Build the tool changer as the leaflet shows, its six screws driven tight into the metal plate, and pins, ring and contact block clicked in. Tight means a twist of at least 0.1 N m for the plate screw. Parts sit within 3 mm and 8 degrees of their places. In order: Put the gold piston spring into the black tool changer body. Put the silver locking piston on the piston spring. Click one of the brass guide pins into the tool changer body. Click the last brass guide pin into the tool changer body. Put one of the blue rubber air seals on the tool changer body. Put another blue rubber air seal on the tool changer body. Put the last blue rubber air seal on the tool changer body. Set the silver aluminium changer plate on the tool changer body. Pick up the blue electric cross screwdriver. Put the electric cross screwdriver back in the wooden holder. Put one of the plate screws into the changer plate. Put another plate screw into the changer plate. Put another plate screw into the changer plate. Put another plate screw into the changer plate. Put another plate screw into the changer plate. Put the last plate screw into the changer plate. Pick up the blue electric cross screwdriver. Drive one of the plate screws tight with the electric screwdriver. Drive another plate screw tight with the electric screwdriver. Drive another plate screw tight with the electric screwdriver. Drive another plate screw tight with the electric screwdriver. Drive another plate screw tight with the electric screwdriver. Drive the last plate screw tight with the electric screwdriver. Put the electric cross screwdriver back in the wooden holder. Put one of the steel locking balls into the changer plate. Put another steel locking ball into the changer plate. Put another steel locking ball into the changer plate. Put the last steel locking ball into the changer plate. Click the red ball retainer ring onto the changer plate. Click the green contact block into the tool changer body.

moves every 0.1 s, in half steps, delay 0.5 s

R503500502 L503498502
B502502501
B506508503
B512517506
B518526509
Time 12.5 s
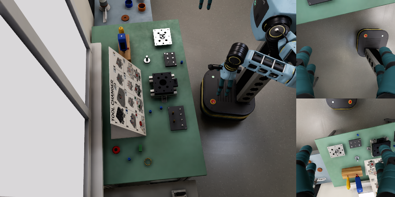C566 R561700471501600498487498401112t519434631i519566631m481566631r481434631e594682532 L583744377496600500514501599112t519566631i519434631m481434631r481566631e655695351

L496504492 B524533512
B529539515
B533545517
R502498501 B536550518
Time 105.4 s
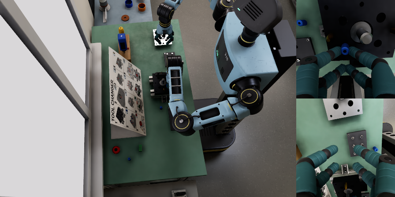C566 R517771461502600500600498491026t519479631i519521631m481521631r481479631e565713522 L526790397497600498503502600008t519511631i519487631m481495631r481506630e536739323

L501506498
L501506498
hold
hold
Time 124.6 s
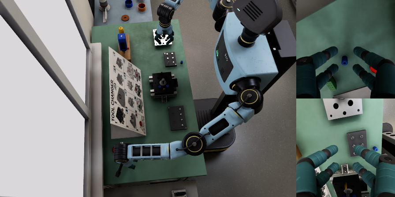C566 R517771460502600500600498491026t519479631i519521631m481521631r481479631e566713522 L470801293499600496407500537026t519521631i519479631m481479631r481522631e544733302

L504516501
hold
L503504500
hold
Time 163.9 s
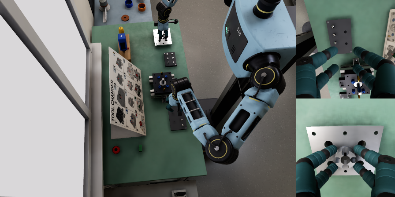C566 R515800496501600497507497400025t519479631i519520631m481521631r481479631e562690518 L532768356501600496400501503026t519521631i519479631m481479631r481521631e561700288

Rt500523490i500467482m500469483r500531483
Rt500520491
Ri500471483m500473485r500529484
Rt499516492
hold
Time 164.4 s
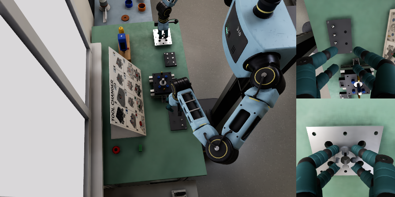C566 R515800496501600497507497400018t519482631i519516631m481516631r481483631e562690518 L532768356501600496400501503026t519521631i519479631m481479631r481521631e561700288

hold
hold
hold
R502492497
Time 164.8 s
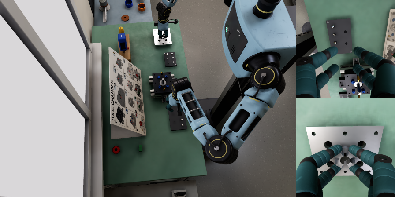C566 R515800496501600497507497400010t520487629i519513630m481513630r481485630e562690518 L532768356501600496400501503026t519521631i519479631m481479631r481521631e561700288

R502490497
R502484497
R502482497
R502480497
R502480497t498519490i500468480m500470481r500532481
R502484497t498522488i500465476m500466478r500535477
R502488497t498524486i500462472m500463474r500538473
hold
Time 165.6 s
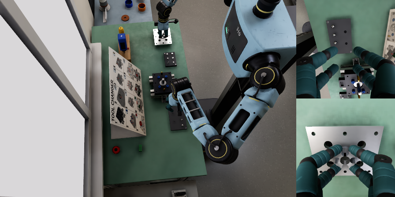C566 R515799496501600497507497400010t520487629i519513630m481513630r481485630e562689518 L532768356501600496400501503026t519521631i519479631m481479631r481521631e561700288

Rm500464474r500538474
hold
hold
R503496500
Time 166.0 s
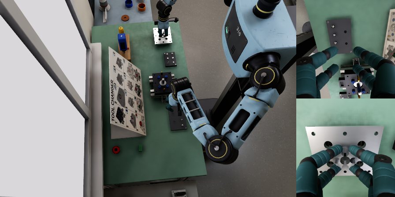C566 R515797496501600497507497400009t520488629i519513630m481513630r481485630e563688519 L532768356501600496400501503026t519521631i519479631m481479631r481521631e561700288

R503494500t498522488i500464475m500466476r500536476
R503486500t498519490i500467479m500469480r500533480
R503474500t498518491i500469481m500471482r500531482
R503454500t498517492i500471483m500472484r500529484
R504434498t498516493i500472484m500474485r500528485
R504418495r500527485
R503412490t498515493i500473485m500475486r500527486
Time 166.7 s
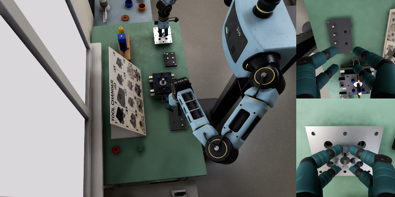C566 R515796496501600497507497400009t520488629i519513630m481513630r481486630e564688519 L532768356501600496400501503026t519521631i519479631m481479631r481521631e561700288

R502412474500498500500i500474485r500526486
R502420454i500474486m500476487
R500438433
R499456417
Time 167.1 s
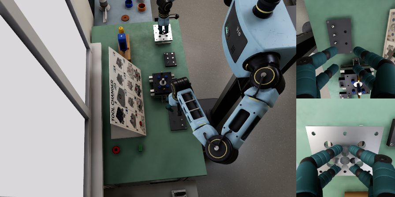C566 R515786496501600497507497400009t520487629i519513630m481513630r481485630e568683522 L532768356501600496400501503026t519521631i519479631m481479631r481521631e561700288

R501476408
R503488405
R505496404
R503498402t498514493i500475486m500477487r500525487e444522475
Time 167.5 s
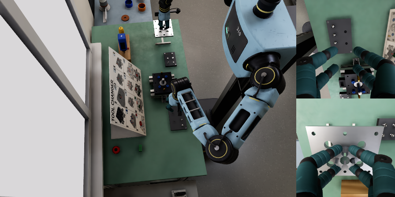C566 R515772488500600497508497400009t520487629i519513630m481513630r481485630e572679523 L532768356501600496400501503026t519521631i519479631m481479631r481521631e561700288

R505498404499500502500
R505496404
R505496404
R503496402
